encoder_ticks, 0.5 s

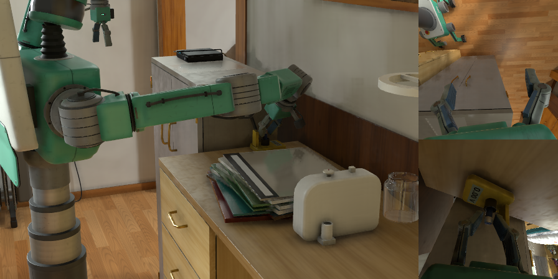R joints 96 16 77 51 134 69 111, 664 -68 65, -6 57 -82, -100 -9 0, 23. L joints 162 -3 -49 100 17 -71 -53, 364 547 284, 0 0 -100, 0 100 0, 116. Torso joints 231. Base. Camera -365 -1557 592, 46 84 -29, 87 -49 -1
3139,2225,2921,2630,3574,2834,3315,23,3892,2011,1491,3183,2236,1236,1450,116,231,0,0,2048

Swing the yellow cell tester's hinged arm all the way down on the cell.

3176,2223,2930,2618,3585,2873,3329,23,3892,2011,1490,3183,2236,1237,1449,116,231,0,0,2048
